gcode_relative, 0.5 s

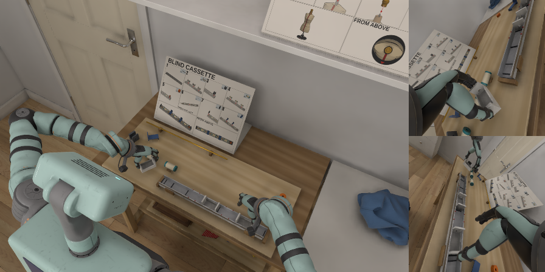R 442 -266 126, 0 0 -100, 53 85 0, 74, tips 13 -4 104, 17 81 107, 3 83 105. L 454 163 94, 2 3 -100, -86 51 0, 55, tips 13 -5 105, 17 -73 105, 3 -73 105. Base. Camera -36 -375 1128, 54 31 -78, 50 -87 0

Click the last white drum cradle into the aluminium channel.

T1 G91 G1 X0.2 Y-0.3 Z-0.2 A0.0 B0.0 C0.0 S73.9
T2 G91 G1 X-6.9 Y-79.0 Z8.7 A3.0 B-2.1 C-30.6 S40.4
